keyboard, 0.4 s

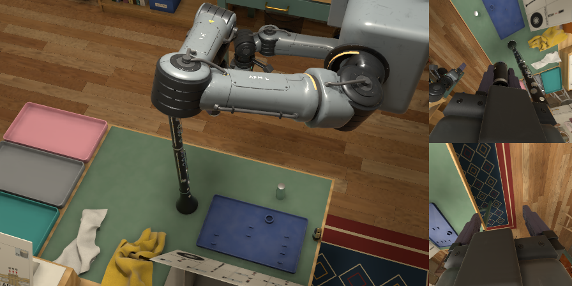R 53 1383 1231, 0 100 0, 31 0 95, 94. L -39 1082 906, -1 100 1, -83 0 -56, 30. Base. Camera 1592, -3 81 58, 100 4 0

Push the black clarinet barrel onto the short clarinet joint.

L> a15 r50 s6 e17 x30
